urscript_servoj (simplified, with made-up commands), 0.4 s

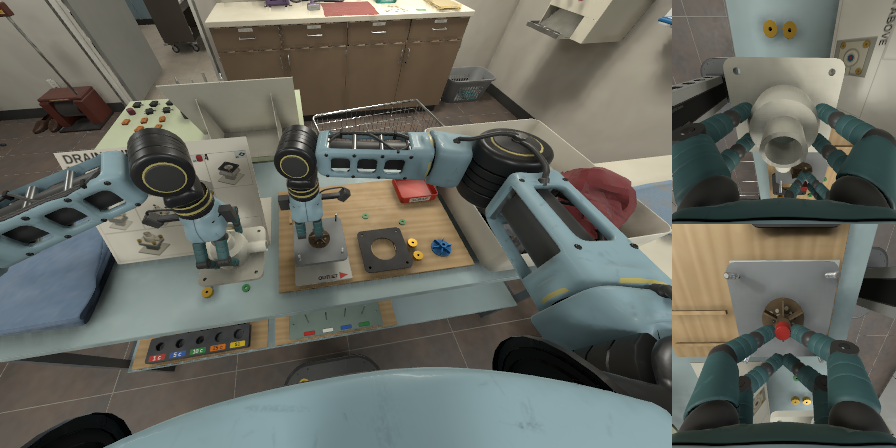R joints 86 17 -90 94 86 -89 -102, 434 5 132, -1 0 -100, -100 0 1, 13, tips 18 -16 131, 19 13 131, -19 5 131, -19 -8 131. L joints 80 55 -77 124 88 -97 -112, 390 178 171, 0 0 -100, 100 0 0, 60, tips 19 38 125, 19 -38 126, -19 -38 124, -19 38 124. Torso joints 713. Base. Head -9 54. Camera 126 -10 583, 57 -9 -82, -15 -99 0
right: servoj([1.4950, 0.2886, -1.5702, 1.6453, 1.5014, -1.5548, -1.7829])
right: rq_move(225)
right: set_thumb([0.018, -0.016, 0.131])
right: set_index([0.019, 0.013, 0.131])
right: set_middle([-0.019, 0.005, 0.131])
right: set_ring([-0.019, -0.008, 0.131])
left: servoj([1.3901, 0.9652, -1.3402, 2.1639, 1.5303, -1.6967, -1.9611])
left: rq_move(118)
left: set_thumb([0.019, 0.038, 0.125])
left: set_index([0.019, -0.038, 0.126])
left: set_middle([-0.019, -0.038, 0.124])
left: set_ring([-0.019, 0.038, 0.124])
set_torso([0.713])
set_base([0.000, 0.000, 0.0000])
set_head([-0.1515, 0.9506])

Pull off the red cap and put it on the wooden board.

right: servoj([1.5431, 0.4899, -1.5672, 1.7611, 1.5500, -1.5664, -1.8685])
right: rq_move(255)
right: set_thumb([0.018, -0.012, 0.130])
right: set_index([0.019, 0.008, 0.129])
right: set_middle([-0.019, 0.000, 0.129])
right: set_ring([-0.019, -0.002, 0.128])
left: servoj([1.3946, 0.9634, -1.3367, 2.1636, 1.5361, -1.7017, -1.9592])
left: rq_move(154)
left: set_thumb([0.018, 0.020, 0.121])
left: set_index([0.020, -0.009, 0.118])
left: set_middle([-0.019, -0.008, 0.113])
left: set_ring([-0.019, 0.009, 0.113])
set_torso([0.711])
